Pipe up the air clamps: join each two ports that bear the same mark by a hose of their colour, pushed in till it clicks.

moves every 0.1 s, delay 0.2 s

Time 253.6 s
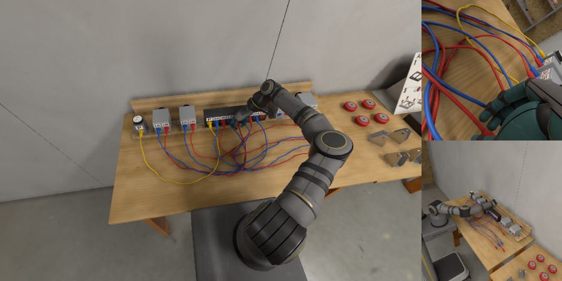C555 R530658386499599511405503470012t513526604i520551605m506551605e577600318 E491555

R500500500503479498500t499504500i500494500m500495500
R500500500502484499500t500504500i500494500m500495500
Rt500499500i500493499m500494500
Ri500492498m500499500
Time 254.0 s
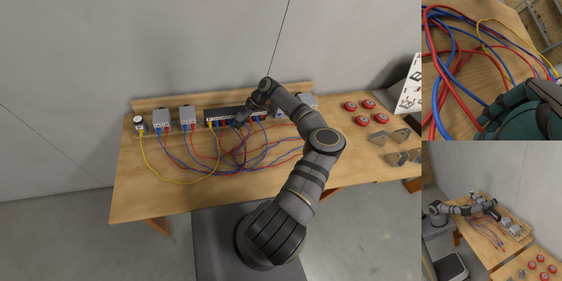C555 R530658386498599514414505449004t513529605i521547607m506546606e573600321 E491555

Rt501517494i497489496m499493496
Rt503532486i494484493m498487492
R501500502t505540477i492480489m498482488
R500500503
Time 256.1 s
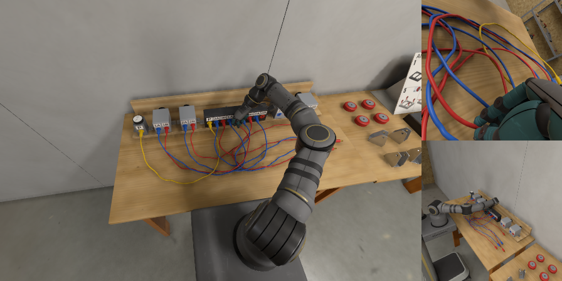C555 R529657388498599513416505446001t514532604i521547606m505546604e570600323 E491555

R500489498t499494500i499504499m500504500
R502483497500501500500t500499500e505494495
R504481497500508500500i500499501m500499500e511494491
R506482497500517500500e517490485
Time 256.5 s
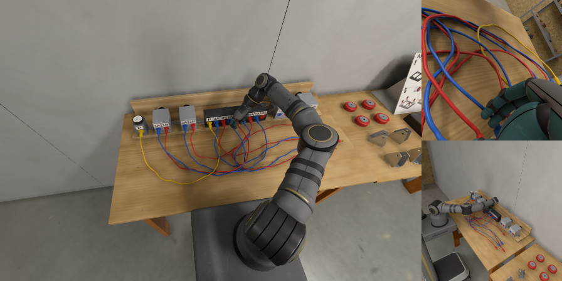C555 R529655387498599513416505446024t513521604i520558605m505557605e570599323 E491555

R509486497499525501500e522489479
R510490497499530502500e524488475
R512493498500533502500e525489472
R512495499500534501500
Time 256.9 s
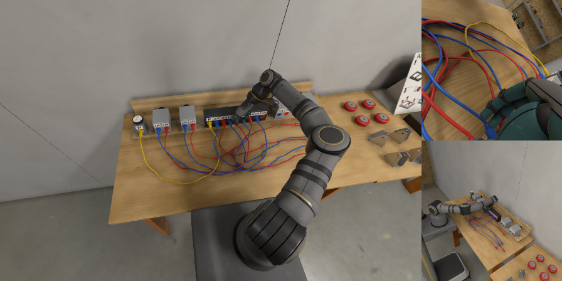C555 R531649386500599513407505465022t513522604i520557606m505556605e577595316 E491555

R513495500500534501500
R513497500500533502500
R513497500500533502500
R514498500500534502500
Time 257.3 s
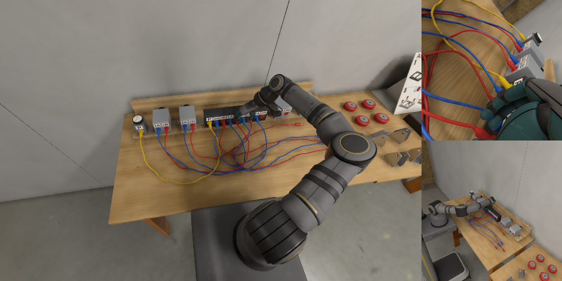C555 R535647386504599512400504505022t513522604i520557606m505556605e584590307 E491555

R513498500500534501500
R514499501500534501500
R513499501501533501500e495470482
R514499501501533501500e489466485
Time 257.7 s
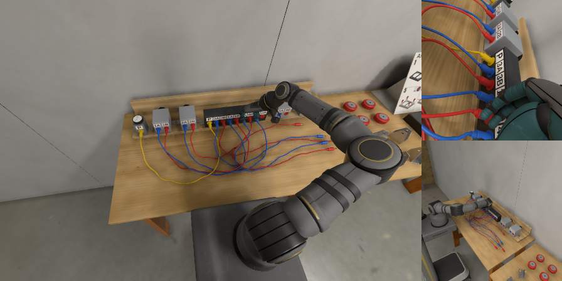C555 R540647386506599510408502539022t513522604i520557606m505556605e586584301 E491555

R513499500501533501500e482462489
R513499500501534501500e471456494
R513499501501534501500
R513499501501534501500
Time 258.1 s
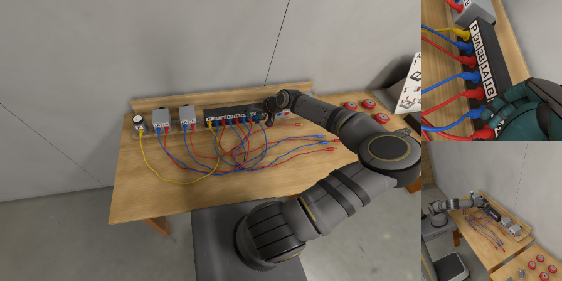C555 R545647386509599507434500575022t513522604i520557606m505556605e580568295 E491555

R513499501501534500500
R513499501501533500500
R515497501501531500500
R515496501501528500500
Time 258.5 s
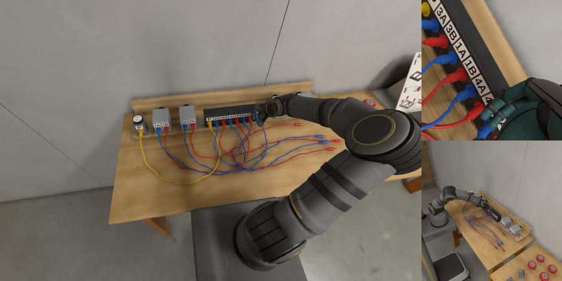C555 R550647386511599504470499595022t513522604i520557606m505556605e561553297 E491555

R512496501501519500500
hold
hold
hold
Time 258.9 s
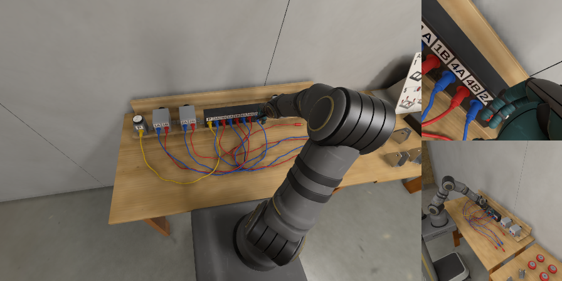C555 R554646386511599502499498600022t513522604i520557606m505556605e548549299 E491555

hold
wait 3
R500501501
hold
hold
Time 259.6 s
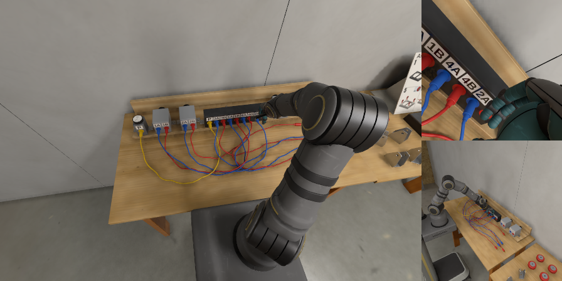C555 R554646386511599502500498600022t513522604i520557606m505556605e547549299 E491555

R501500500
hold
hold
B500497500
B500487500
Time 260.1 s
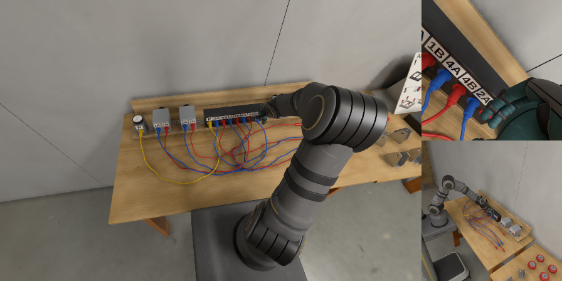C555 R554646386511599502500498600022t513522604i520557606m505556605e547549299 E491555

B500472500
B500457501
B500446501
B500439501
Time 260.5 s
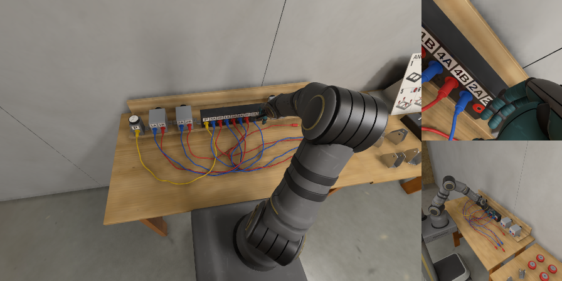C555 R555646386512599502500498600022t513522604i520557606m505556605e548549300 E491555

B500436501
B500437501
B500442501
B500450501
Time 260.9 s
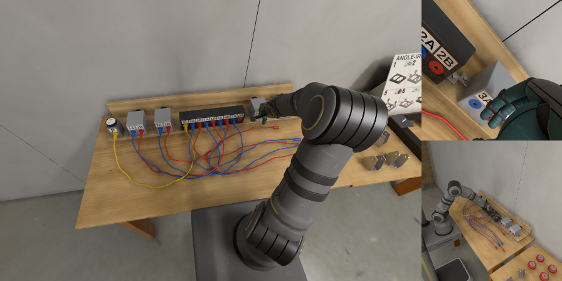C555 R554646386511599502500498600022t513522604i520557606m505556605e547549299 E491555

B500462501
B500477500
hold
hold
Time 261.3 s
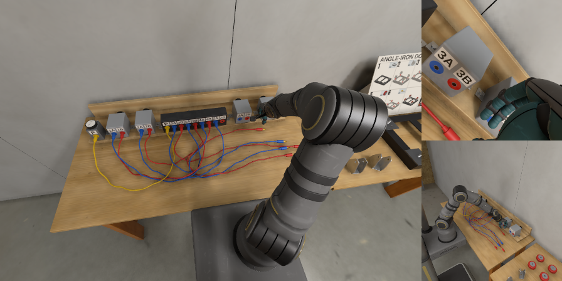C555 R554646386511599502500498600022t513522604i520557606m505556605e546549299 E491555

hold
hold
hold
R501515505
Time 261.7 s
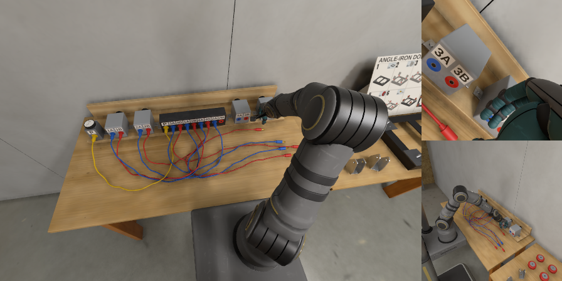C555 R554646386511599502500498600022t513522604i520557606m505556605e547549299 E491555

R501530510500501500500
R502541513
R503539513
R503526509
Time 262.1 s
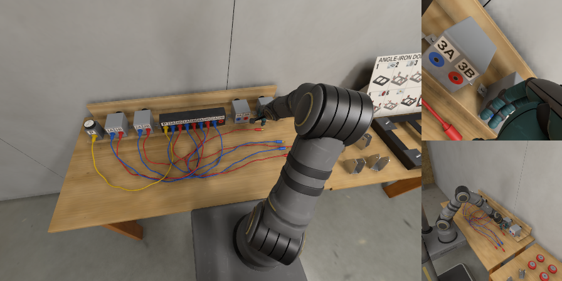C555 R554654389511599502501498600022t513522604i520557606m505556605e544552307 E491555

hold
hold
R500500500
hold
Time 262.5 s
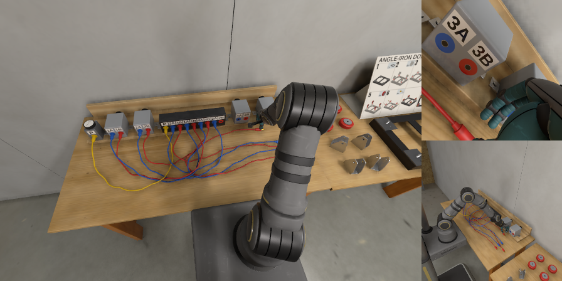C555 R555661391511599502501498600022t513522604i520557606m505556605e541556312 E491555

hold
R498504499500501500500
R497509499
R496515499501501500500
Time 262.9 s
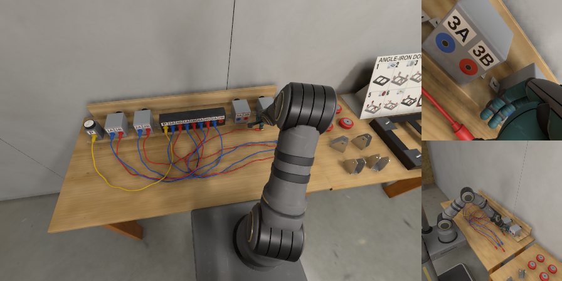C555 R555661391512599502501498600022t513522604i520557606m505556605e540556313 E491555

R498517500501501500500
R499516500
R500513500
R500508500
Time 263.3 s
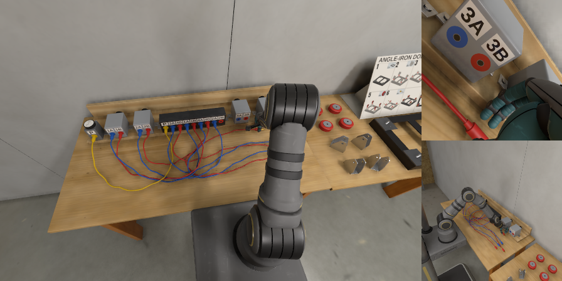C555 R554666390511599503502497600022t513522604i520557606m505556605e535559316 E491555

hold
hold
Rt500502500i500496499m500498500
R500501500t500504500i500494499m500496500
Ri500495500m500496500
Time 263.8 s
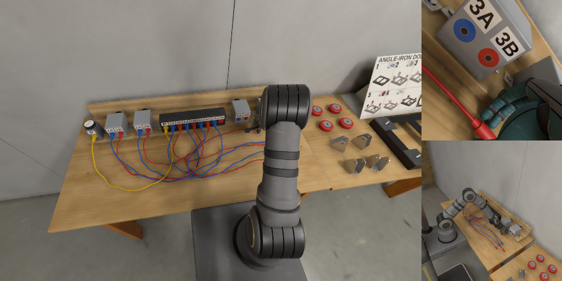C555 R554668391511599503502497600022t513522604i520557606m505556605e534561318 E491555

R501501501500499500500t500504500i500496500m500495500
R501501501t501505500i500496500m500495500
R501499501500498500500i500495500m500495500
R500491500500495501500t500505500i500496500m500495500
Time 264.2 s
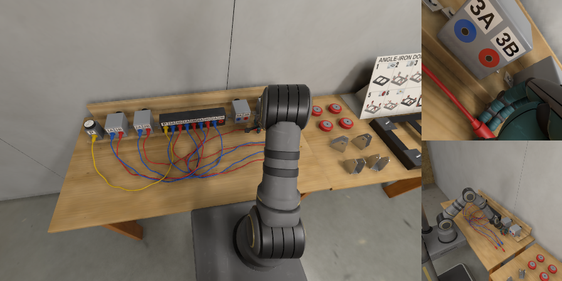C555 R554668391511599503502497600014t512524604i520550605m505551605e534560318 E491555

R499482499499491501500t500504499i500499499m500499499
R498478499500488501500t501510497i499497498m500497498
R497483497499487500500t502516494i498494497m499494496
R495489496498486500500t502516494i498493497m499493496
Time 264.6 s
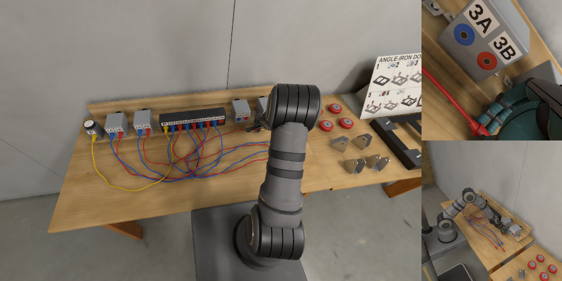C555 R554665390510599503495498600011t512525605i520549605m506549605e542558313 E491555

R497488499500487499500i498492497m499492496e564509476
R499483502501488500500t501515495e568516473
R495478502502483500500e568525470
R487475499500476501500m500493497e566535470
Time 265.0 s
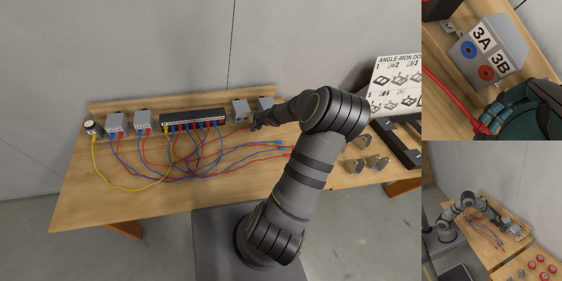C555 R552660389511599503479499598009t513527604i519549605m505548605e561559306 E491555

R479475496500470501500e559542474
R473477494500467501500
R469484493501466501500
R466491492500466500500
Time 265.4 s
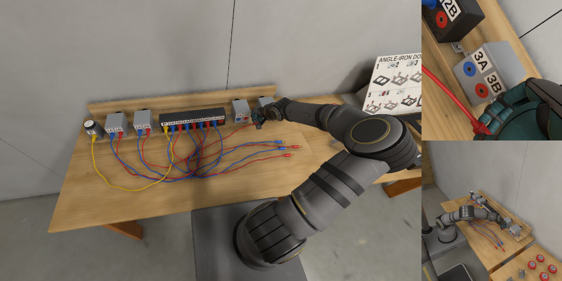C555 R549654389510599506458499591009t512527604i519549605m505548605e578568299 E491555

R466495492500466500500
R465498492500466500500
R465499492500466500500
R465500492500467500500
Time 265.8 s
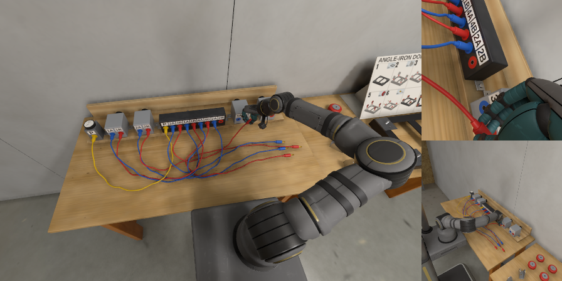C555 R536649386506599509422499563009t512527604i519549605m506548605e587584299 E491555

R465501492500467499500e493526523
R465503492500467500500
R466507494499467500500
R467511496499467500500
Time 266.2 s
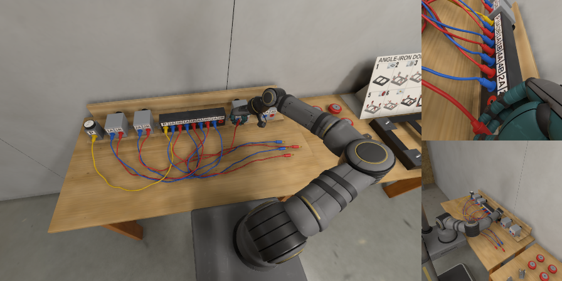C555 R525649384503599511405499532009t512527604i519549605m506548605e586591304 E491555

R473517500500473499500
R479521504500481499500
R488519505500490500500
R494511504500495500500
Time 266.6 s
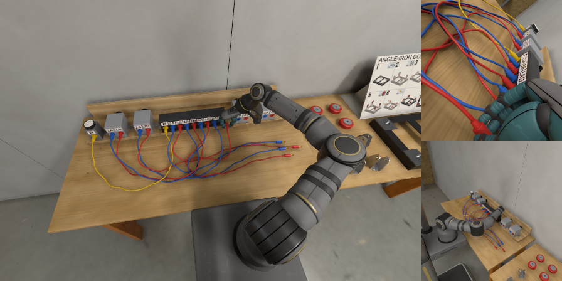C555 R513653382499599511400499491009t512527604i519549605m506548605e578600316 E491555

hold
R501500500
hold
hold
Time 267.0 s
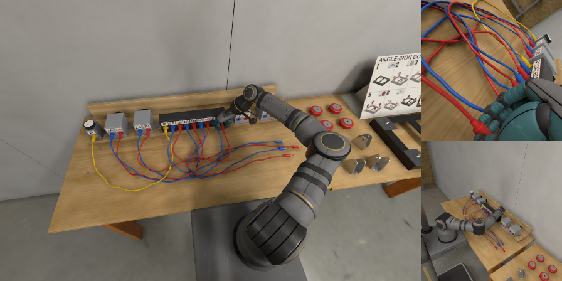C555 R511657383498599511401500484009t512527604i519549605m506548605e576602318 E491555

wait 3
R499500502501500500500t501519494i499490497m499490496
R497499504501499500500t501520492m499490495
R497499506i499490496
R497499507
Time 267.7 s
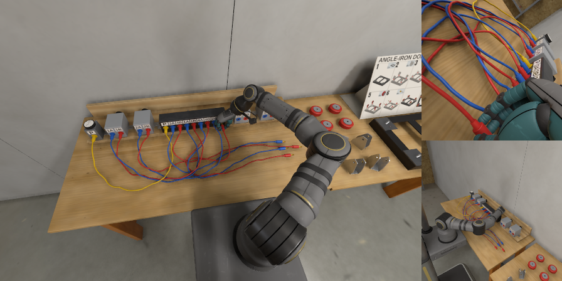C555 R511657384498599511401500484008t512527604i520548605m505548605e576602318 E491555

R499500508
R499500509
R499500511
R497500512
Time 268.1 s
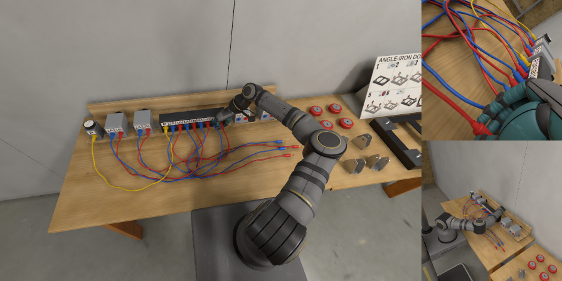C555 R510657386498599511401500484008t511527604i520547605m505548605e574602320 E491555

hold
hold
hold
hold
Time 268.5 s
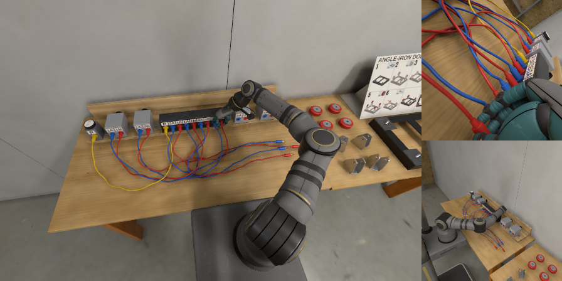C555 R510657389498599511401500483008t514527604i521548605m505548604e572602322 E491555

hold
R500500501t500517494i498491497m499492497
R501500498500499500500t500507498i499496499m500497499
R504502490500493499500t500499500i500501500m500501500e505503496
R506503483501487499500t500499500e507506495
R505503483501488499500t501499500i500502500m500502500
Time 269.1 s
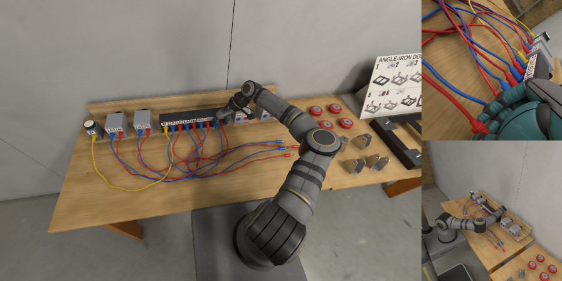C555 R510657388498599511402500482010t513526604i521549605m505548605e573603321 E491555

Rt501498500i500503500m500503500
R501501497500498499500t500499500i500503500
Ri500503500m500503500
Ri500503500m500503500
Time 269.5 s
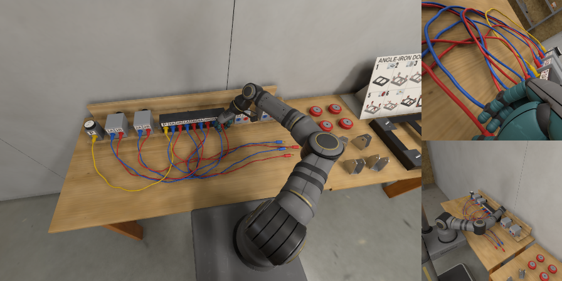C555 R511659384497599512404501471014t513524604i521551605m505551605e574604320 E491555

R501499500500499500500t499503500i499498500m500498500
R501499500500493499500t499505500i499496500m500496500
R502499500501486498500
R501499500502480497500t500504500i500495500m500496500
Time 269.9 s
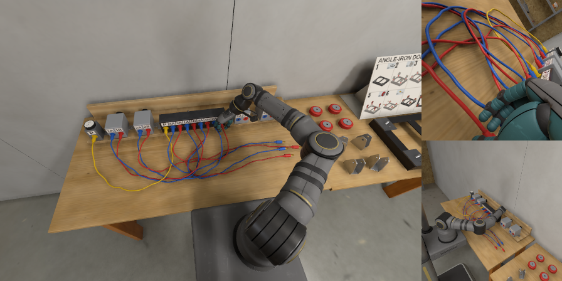C555 R512659384498599512405502469012t513527604i520551605m505550605e574604321 E491555

R501499500502480498500t500504500i500496500m500496500
R500499500501485498500t500504500i500495500m500501500
R500500500500492499500t500499500i500494500
R500500500i500493499
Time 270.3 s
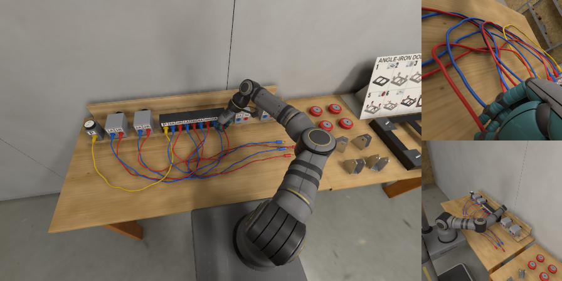C555 R512658383498599514414505449005t513530605i520548606m505547605e570604324 E491555

Ri499492498
Rt500507498m500498499
R500500502500501500500t502521492i496489495m499492496
R500499503t504533484i494483492m499486493
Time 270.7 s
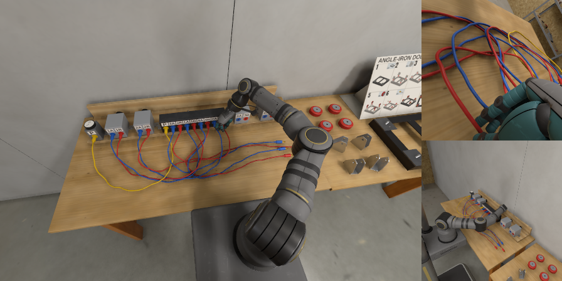C555 R512658383498599513415505447006t513528605i521544606m505549605e569604324 E491555

R499499504t506537478i493480489m499486492
R498499506
R497499509i493480489m499486492
R497500511t505535478
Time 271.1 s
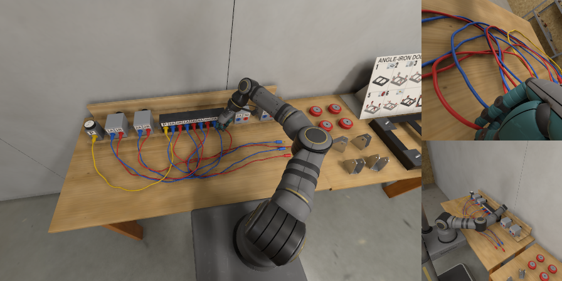C555 R512658384498599513415505448000t513533604i521543606m505545603e568604325 E491555

R497500513i493479490
R498501514i492479489m499485491
R499500515m499484491
R499501514i492477488m499482490
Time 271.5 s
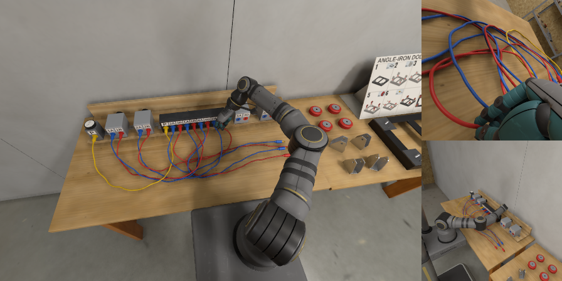C555 R511658386498599512415505447000t515536603i522545606m505547604e565604327 E491555

Rt503532479
hold
hold
R499500503t502529483i493480490m499484492
